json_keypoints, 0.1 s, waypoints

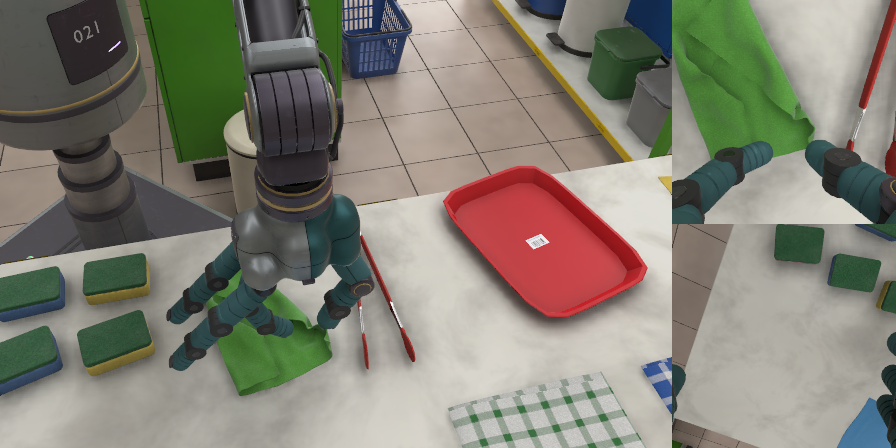R 522 -663 276, 0 0 -100, 34 94 0, 202, tips 0 -119 232, 37 116 235, 0 116 235, -37 116 235. L 794 -254 76, -1 0 -100, 69 72 -1, 33, tips 0 37 232, 37 -162 208, 0 -24 235, -37 -164 207. Camera 1102 -657 797, -37 58 -72, 85 53 0
{"right": {"points": [522.3, -663.3, 396.1, 484.9, -767.4, 275.9, 560.1, -558.9, 276.3], "thumb": [0.0, -119.1, 232.0], "index": [36.8, 116.4, 234.7], "middle": [0.0, 116.4, 234.7], "ring": [-36.8, 116.4, 234.7]}, "left": {"points": [795.1, -253.8, 196.1, 812.5, -235.3, 75.9, 775.9, -273.2, 76.3], "thumb": [0.0, 37.0, 232.3], "index": [36.8, -162.4, 208.4], "middle": [0.0, -24.0, 234.6], "ring": [-36.8, -163.9, 206.8]}}

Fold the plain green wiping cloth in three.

{"right": {"points": [522.1, -663.9, 395.9, 484.6, -767.8, 275.7, 559.9, -559.3, 276.2], "thumb": [0.0, -119.0, 232.1], "index": [36.8, 116.3, 234.7], "middle": [0.0, 116.3, 234.7], "ring": [-36.8, 116.3, 234.7]}, "left": {"points": [801.9, -250.0, 194.6, 817.8, -234.8, 74.6, 786.0, -266.0, 74.6], "thumb": [0.0, 27.8, 232.3], "index": [36.9, -164.6, 206.7], "middle": [0.0, -23.9, 234.7], "ring": [-36.9, -164.5, 206.9]}}
